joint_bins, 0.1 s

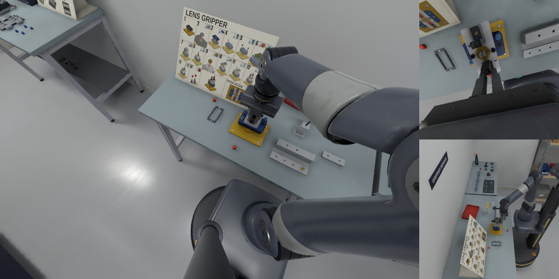R joints -36 12 101 0 67 36, 340 205 143, 0 0 -100, 0 -100 0, 13. Torso joints 457. Base. Head 30 64. Camera -6 185 611, 38 22 -90, 50 -87 0

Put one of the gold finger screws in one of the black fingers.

128 128 128 128 128 128 55 128 128 128 128 128 128
